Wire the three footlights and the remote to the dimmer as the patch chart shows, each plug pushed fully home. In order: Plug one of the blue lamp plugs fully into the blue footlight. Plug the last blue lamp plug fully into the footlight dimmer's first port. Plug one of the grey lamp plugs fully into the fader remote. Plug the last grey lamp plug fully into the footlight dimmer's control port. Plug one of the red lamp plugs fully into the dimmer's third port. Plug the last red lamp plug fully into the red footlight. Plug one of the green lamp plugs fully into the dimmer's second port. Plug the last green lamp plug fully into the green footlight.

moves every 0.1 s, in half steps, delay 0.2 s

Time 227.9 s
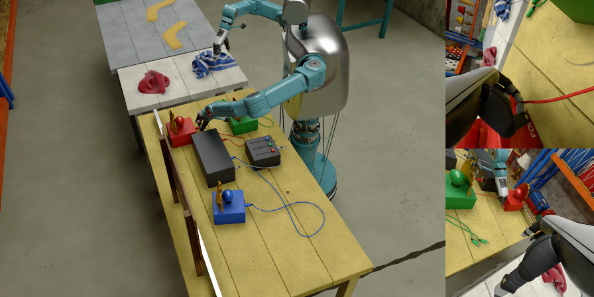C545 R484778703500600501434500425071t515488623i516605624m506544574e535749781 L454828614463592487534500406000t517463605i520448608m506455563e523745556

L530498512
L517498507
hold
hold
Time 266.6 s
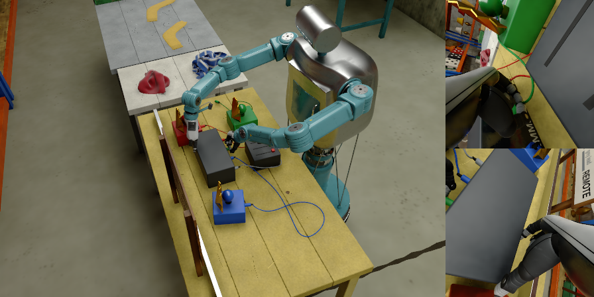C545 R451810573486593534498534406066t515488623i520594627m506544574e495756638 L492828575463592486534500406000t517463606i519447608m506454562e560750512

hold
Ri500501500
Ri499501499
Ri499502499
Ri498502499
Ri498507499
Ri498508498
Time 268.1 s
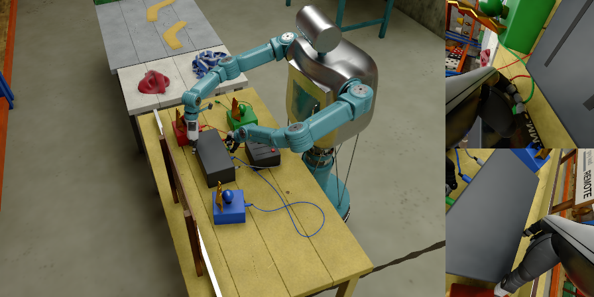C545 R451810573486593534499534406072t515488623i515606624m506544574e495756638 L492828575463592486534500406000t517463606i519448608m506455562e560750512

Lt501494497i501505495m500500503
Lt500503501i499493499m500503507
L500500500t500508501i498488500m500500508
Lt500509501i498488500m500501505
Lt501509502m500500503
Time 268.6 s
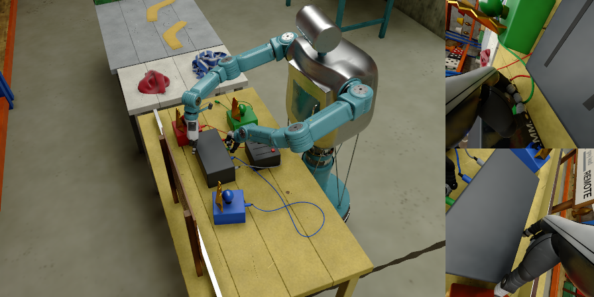C545 R451810573486593534499534406072t515488623i515606624m506544574e495756638 L492828575463592486534500406000t517463606i519446607m507456565e560750512

Lt501504500i500497500m500500502
Lt500500499m500500504
Lt500499499i500501500
L499498498
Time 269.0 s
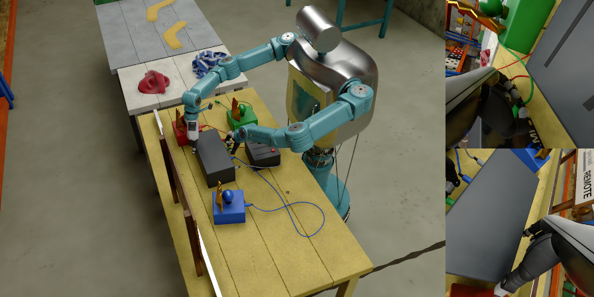C545 R451810573486593534499534406072t515488623i515606624m506544574e495756638 L492828575463592486534500406012t518473607i517434608m507457571e560750512

R500492500 L499490498
R499472503 L501472497
R503460510497506499500 L510454488501494497500
R510466526493516499500 L526442467504484494500e524456462
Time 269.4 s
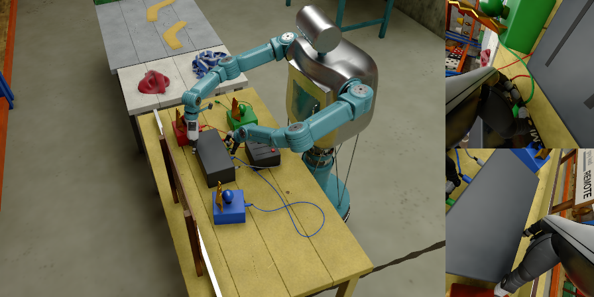C545 R451809573486593534499534406072t515488623i515606624m506544574e495755638 L492827574463592486534500406011t518472606i517435608m507456574e560750512

R516478541488526499500 L539440448506476490500
R518486551487530500500 L546444435507470488500
R520490555487530500500 L553446430506466486500
R523494556487532500500 L556446428507466488500
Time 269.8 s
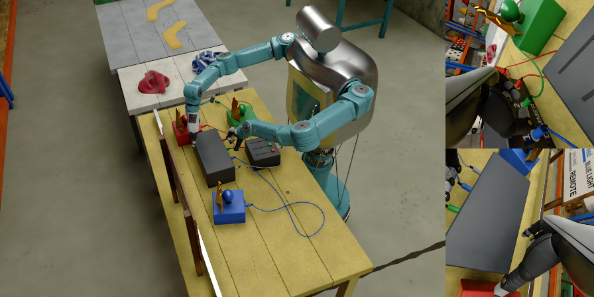C545 R453803578489595531488530405072t515488623i515606624m506544574e492755649 L497816568467593485544501410011t518472606i517435608m507456574e565742504

R523494556485532501500e507504588 L557448430509466487500
R522496554485532501500 L557448430509466487500
R520496555486532503500 L557446430510466488500e579466457
R520496555487532504500 L556446428510466488500e584470461
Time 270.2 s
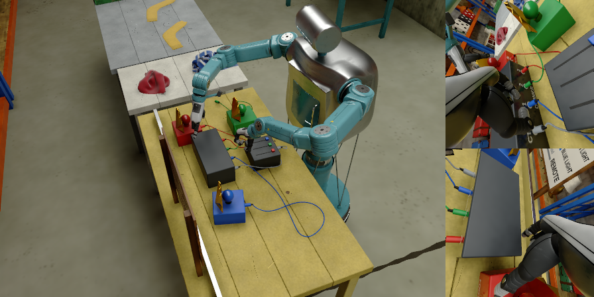C545 R458801590494597522466519408072t515488623i515606624m506544574e493757668 L509804553480597484565501424011t518472606i517435608m507456574e580735491

R522496554487530504500 L553446427512466488500e585476469
R521494552487530506500 L553444425513466489500e591478473
R521498548489528505500 L554446424513466491500
R516500537491522504500 L554450424512466492500
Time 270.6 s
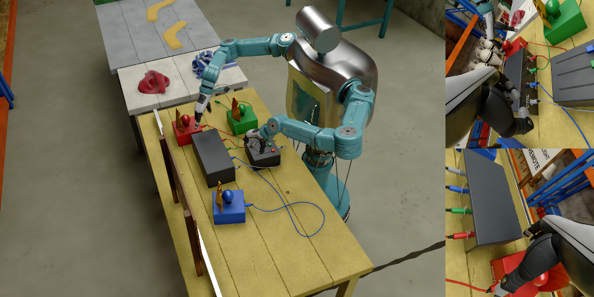C545 R462800601495599513444508417072t515488623i515606624m506544574e497757685 L521792538491599488582501443011t518472606i517435608m507456574e598729482

R510498524495516503500 L549452432512470492500
L540460445511476495500
L524474464507482496500
R498500501 L509488482
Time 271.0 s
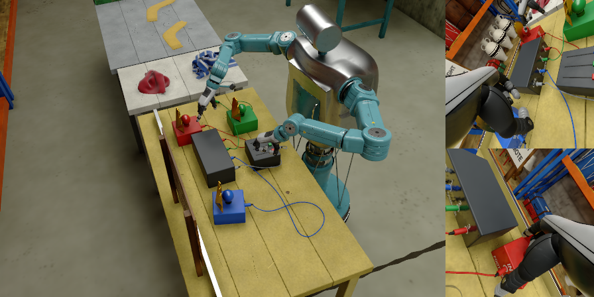C545 R466799609493600507431500428072t515488623i515606624m506544574e502756695 L532781522498600497594501465011t518472606i517435608m507456574e618728479

L502496495
hold
hold
B498498499
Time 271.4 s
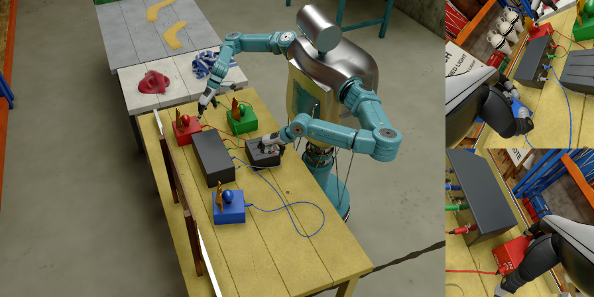C545 R466799610493600507430500428072t515488623i515606624m506544574e502756695 L535778517500600500596500472011t518472606i517435608m507456574e624729478

B493490494
B484479486
B475468479
B469461474
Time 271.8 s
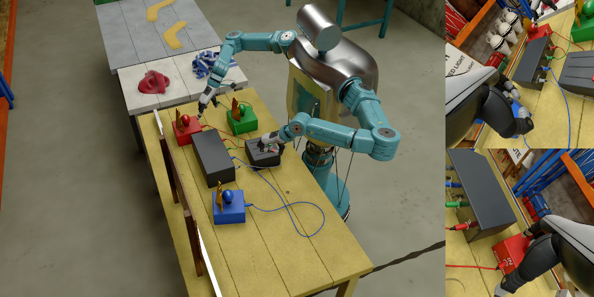C545 R467799614493600507430501429072t515488623i515606624m506544574e503756698 L535778521500600500596500471011t518472606i517435608m507456574e623728480

B466457472
B466458472
B469462475
B476469479
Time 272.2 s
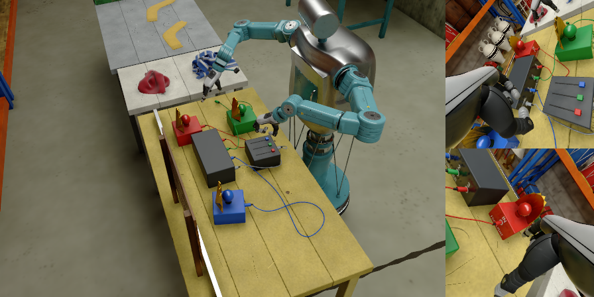C545 R471799649494600507424500435072t515488623i515606624m506544574e514756727 L532778550500600500593500463011t518472606i517435608m507456574e617728500

R500500496 L500502496 B484480486
B494492494
hold
hold
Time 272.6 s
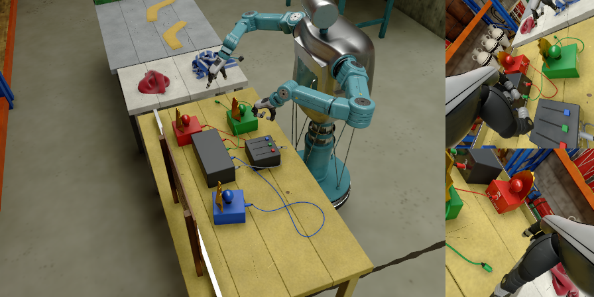C545 R476799672494600507421500439072t515488623i515606624m506544574e525756751 L531777570500600499591500458011t518472606i517435608m507456574e613728518

hold
hold
hold
hold
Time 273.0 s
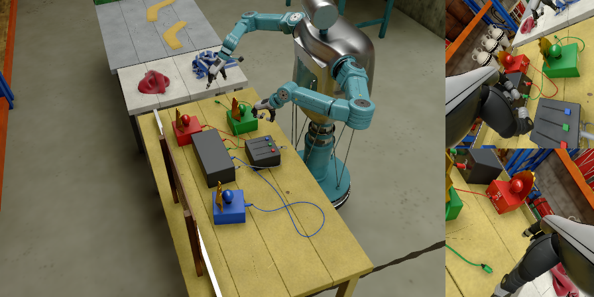C545 R476799671494600508421500439072t515488623i515606624m506544574e524756750 L531778569500600500591500458011t518472606i517435608m507456574e613729518

R498530501t500506501i500498500e501520502 Le499510498
R499562503500498500500t500512501i500493501e504530503
R497586504t500515500i500489501
R498594505500498500500t500513496i500486498
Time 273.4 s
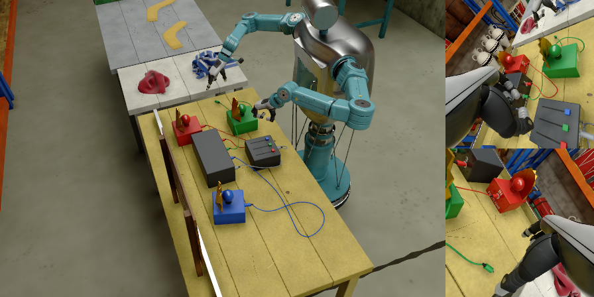C545 R476804671495600508421500439068t515491624i515604624m506544574e525758751 L531778570500600500591500458011t518472606i517435608m507456574e613729518

R502586504500496500500t500511490i500486491
R503566501t500512484i500486485
R500536500i501488485
Rt501511491i501489491
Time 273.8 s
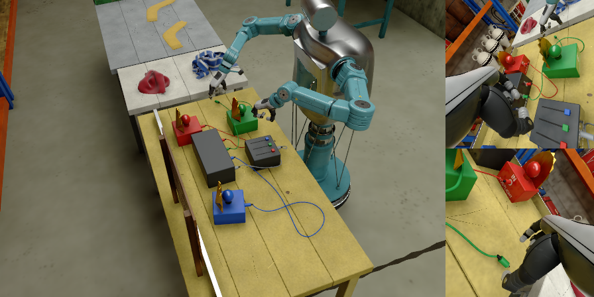C545 R476822672495600508422501437041t516509618i515586620m506544574e526765750 L531778570500600500591500458011t518472606i517435608m507456574e613730518

Rt501511496i501490496
Ri501494499
Rt501503499i501495500
Ri500497500
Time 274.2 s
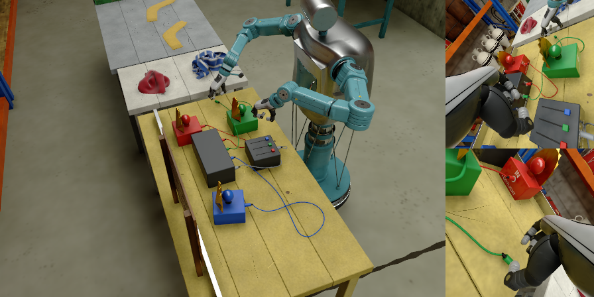C545 R476825672494600508422500437024t516520607i516573608m506544574e527767750 L531778570500600500591500458011t518472606i517435608m507456574e613730518

Rt500499500
R499500498t500501500
Rt499500500i500499500
Rt500504499i501495499m500500498
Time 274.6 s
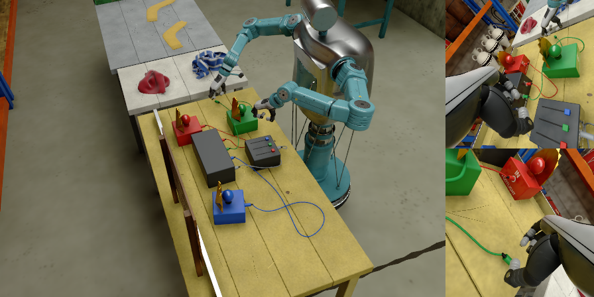C545 R476825672494600508422500437018t517523606i517568608m506544574e527767750 L531778570500600500591500458011t518472606i517435608m507456574e613730518

Rt500501500i500499500m500499500
Rt500504499i500497499m500500499
R499512503499502503500t501501500i500501500m500500501
R496532506497506504500t500501500i500498500
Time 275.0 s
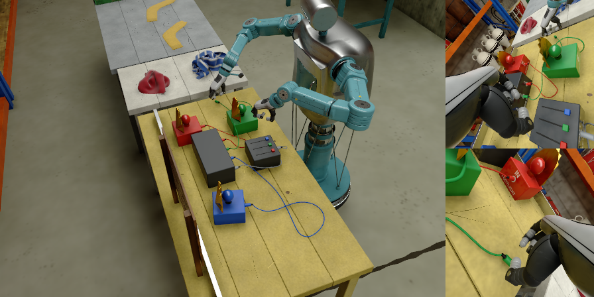C545 R476825672494600508422500437014t517526606i518566607m506543573e527767750 L531778570500600500591500458011t518472606i517435608m507456574e613730518

R497546508497508504500i500501501
R498544505t500501500i500499500
R499538503498502501500i500501500
R498532501t500501500
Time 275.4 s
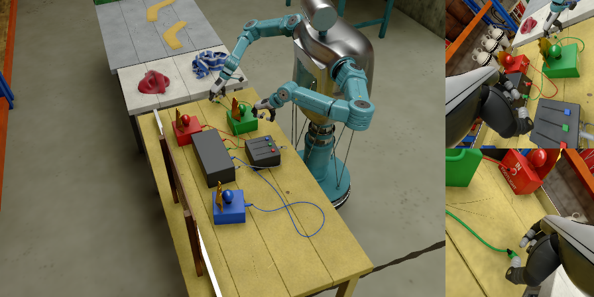C545 R475832673493599507420498440013t517527606i518565608m506544574e528770750 L531778570500600500591500458011t518472606i517435608m507456574e613730518

R500522500
R500508500
hold
hold
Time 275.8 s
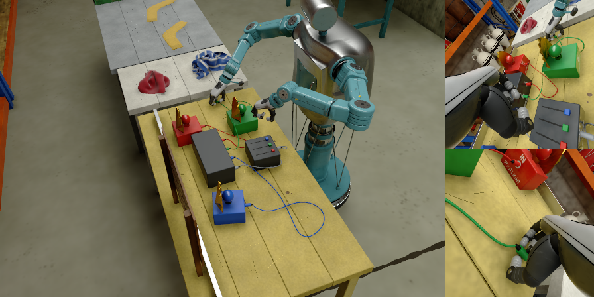C545 R475837673492600506419497441012t517528606i518566607m506544574e529773749 L531778570500600500591500458011t518472606i517435608m507456574e613730518

Rt500504501i500496501
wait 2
Rt501503500i501495500
Ri501495500
hold
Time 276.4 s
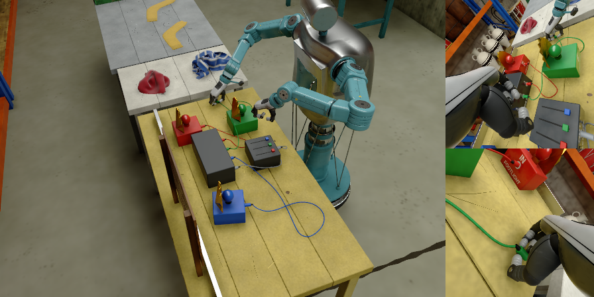C545 R475837673492600506419497441007t517531606i518563608m506544574e529773749 L531778569500600500591500458011t518472606i517435608m507456574e613730518

Rt500502500i500496500
Rt500500499i500499499
Rt500503498i500497498m500500498
Rt501506497i501494497m500500497
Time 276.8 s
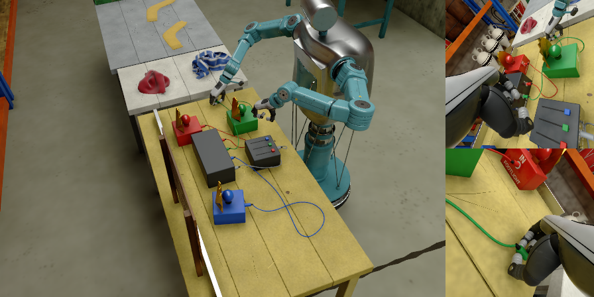C545 R475837673492600506419497441003t517533606i518558608m506544574e529773749 L531778570500600500591500458011t518472606i517435608m507456574e613730518

Ri501494497
Rt501507497i501493497m500500497
Ri501493498m500500497
Rm500500497
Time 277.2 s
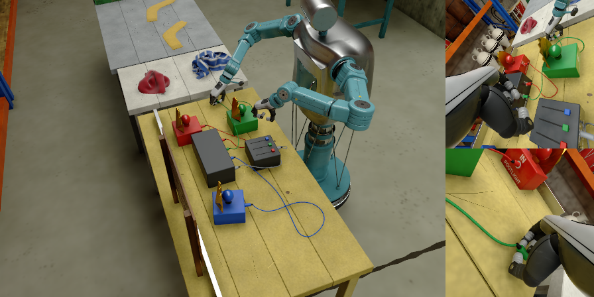C545 R475837673492600506419497441001t518534605i519557606m507544571e529773749 L531778570500600500591500458011t518472606i517435608m507456574e613730518

R500500500t501507498m500500497
R500492500i501492497m500500497
R498480501
R496464500m500500497
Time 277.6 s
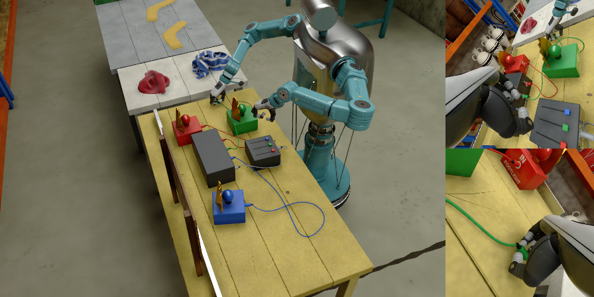C545 R475837673492600506419497441000t518535605i519557607m507544567e529773749 L531778570500600500591500458011t518472606i517435608m507456574e613730518

R497456499
R499452498t500505498i501494497m500501497e494474505
R499456498t501503499i501497498e494476505
R500476500t500502499
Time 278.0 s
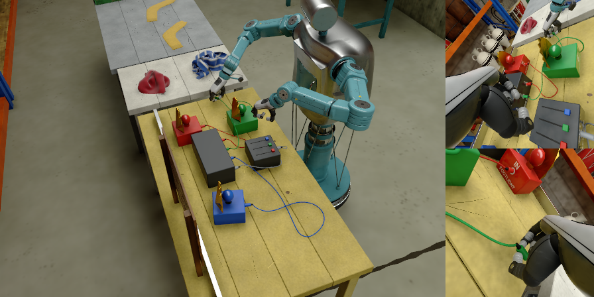C545 R475829673492600506419497441000t518535606i519557608m507544564e528770750 L531778570500600500591500458011t518472606i517435608m507456574e613730518

hold
R500498500m500500501
hold
R502500499 L498500501t500502500i500497500
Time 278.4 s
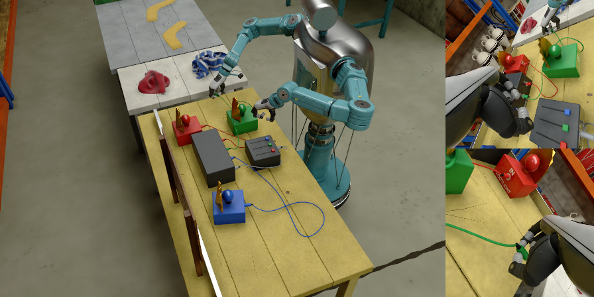C545 R475825673492600506419497441002t518535606i519557608m507545563e528767751 L531778570500600500591500458011t518472606i517435608m507456574e613730518

R513498498501492502500 L483500515502504499500t499508500i499492500
R530494497503484501500 L464500535502510499500t497511502i498487501
R545490496502476499500 L447504555504516498500t497515508i498484509
R553486494502470499500 L438506568505522497500t498515514i499482517
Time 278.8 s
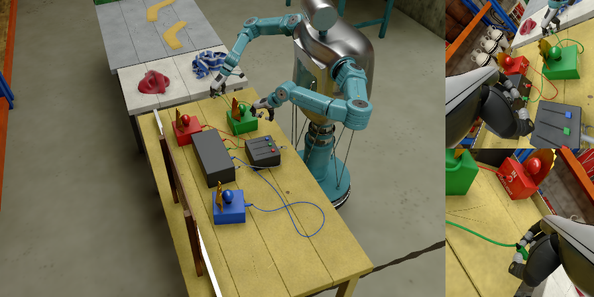C545 R476824673492599506421497439002t518534606i519557608m507545564e528767751 L530778571500600500590500457015t518474606i517432608m507456574e611729518

R556484492503466501500 L432516571505524497500t501519515i499482515e404498536
R558486492503466501500i500496498 L431528569507526496500t501520510i500486508e405508542
R558486492503466501500t500503499i500495498 L434544566506528495500t502518504i500486501e411524546
R558484492503466501500t501504498i501494497m500500499 L440554560507530496500i501490499e416540548
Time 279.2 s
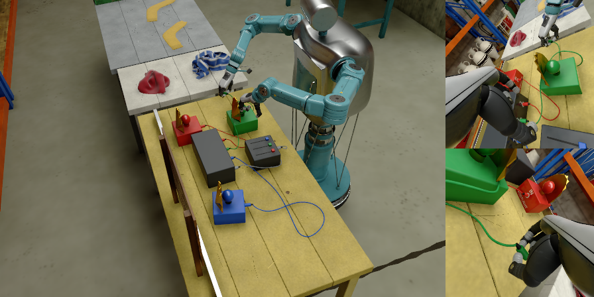C545 R488821671489599506438498422002t518534606i519557608m507545564e530764756 L515780586503600504581499442050t516496622i515407625m507456574e592728524

R560486491503468501500 L452570552507530496500t499506499e427554547
R557488490502468499500t501506498i501494497 L457584543506530495500t498503499e437566549
R556486482503466501500i501493497 L458584538506530495500e442566555
R559490476503466501500t500507497i501493496 L467588536505528496500
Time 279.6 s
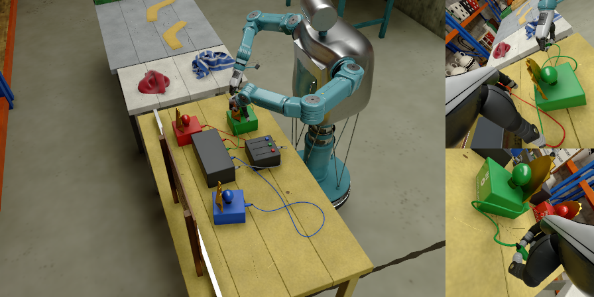C545 R501818669487599505459499409001t518534606i519557607m507545563e532761759 L504793599509599507566499425070t516511624i516395624m507456574e574736534

R558496467501468502500 L472576529503524496500
R555498458501468502500 L478556519501518497500
R557500448502466504500 L489530510
R556502441500466504500t501504499i501495498 L497510504500502500500
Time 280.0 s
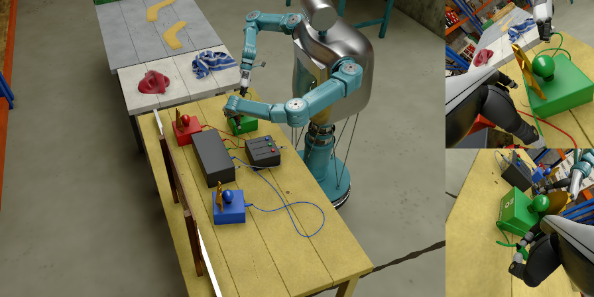C545 R513817663484599503483500402001t517535606i519556607m507545563e532761758 L497810606515599508550500413072t515512623i516395624m507456574e562750547

R555506435500468504500t501503499i501496498e466526443
R553506432500468504500
R545504442500474504500
R535504458499480503500t500503499m500500501
